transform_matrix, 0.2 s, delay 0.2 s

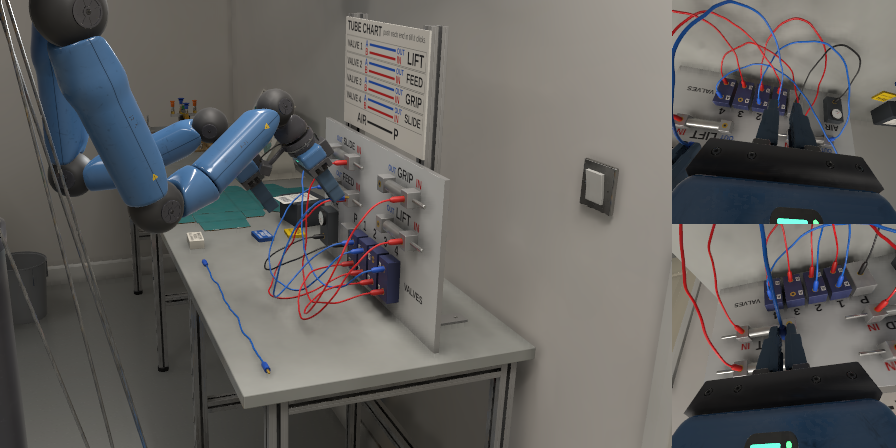R 585 -30 285, 57 0 -82, 0 100 -1, 11. L 485 119 228, 57 1 -82, -1 100 0, 18. Base. Camera 29 -1515 734, 34 89 -31, 94 -35 2
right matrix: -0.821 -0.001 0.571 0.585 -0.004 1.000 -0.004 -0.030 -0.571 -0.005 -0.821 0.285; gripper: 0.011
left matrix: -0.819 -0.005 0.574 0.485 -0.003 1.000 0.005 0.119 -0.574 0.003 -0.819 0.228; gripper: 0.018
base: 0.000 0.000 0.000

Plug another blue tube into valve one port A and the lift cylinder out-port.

right matrix: -0.819 -0.002 0.574 0.630 -0.003 1.000 -0.001 -0.023 -0.574 -0.002 -0.819 0.233; gripper: 0.000
left matrix: -0.821 -0.006 0.570 0.453 -0.003 1.000 0.006 0.147 -0.570 0.003 -0.821 0.226
